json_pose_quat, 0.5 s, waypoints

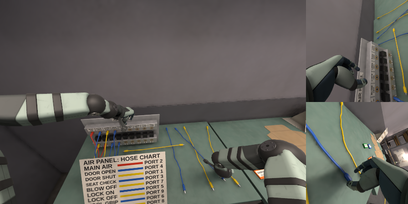R 448 -397 855, -11 -9 -99, 57 -82 2, 17, tips 13 19 105, 13 60 105, 5 37 62, -9 34 55. L 535 191 1178, 17 20 -97, -88 48 -5, 17, tips 13 -19 104, 13 -60 105, 5 -37 62, -8 -33 55. Base. Camera 143 9 1597, 81 9 -58, 11 -99 0
{"right": {"position": [0.448, -0.397, 0.855], "rotation": [0.029, 0.952, 0.299, -0.064], "gripper": 0.017, "thumb": [0.013, 0.019, 0.105], "index": [0.013, 0.060, 0.105], "middle": [0.005, 0.037, 0.062], "ring": [-0.009, 0.034, 0.055]}, "left": {"position": [0.535, 0.191, 1.178], "rotation": [0.123, -0.509, 0.851, 0.043], "gripper": 0.017, "thumb": [0.013, -0.019, 0.104], "index": [0.013, -0.060, 0.105], "middle": [0.005, -0.037, 0.062], "ring": [-0.008, -0.033, 0.055]}, "base": [0.000, 0.000, 0.000]}

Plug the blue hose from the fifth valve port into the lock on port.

{"right": {"position": [0.445, -0.398, 0.833], "gripper": 0.016}, "left": {"gripper": 0.016, "thumb": [0.013, -0.018, 0.104], "index": [0.012, -0.060, 0.105], "middle": [0.005, -0.036, 0.062]}}
